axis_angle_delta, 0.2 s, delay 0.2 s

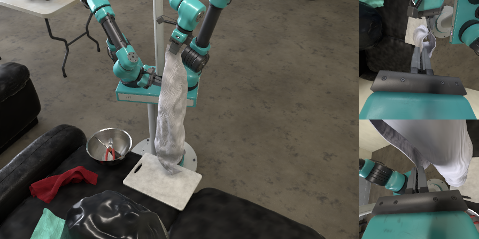R 387 76 1093, -18 85 -49, 90 -7 -44, 2. L 443 147 1313, 1 -37 -93, -96 25 -11, 2. Camera 1647 305 2057, -72 -8 -69, -12 99 1

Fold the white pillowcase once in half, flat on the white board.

right position: 0.0 -2.2 3.4; rotation: -0.96 -0.24 -0.17 2.4; gripper: 0.0
left position: 1.4 1.7 0.7; rotation: -0.73 0.12 0.68 33.2; gripper: 0.0
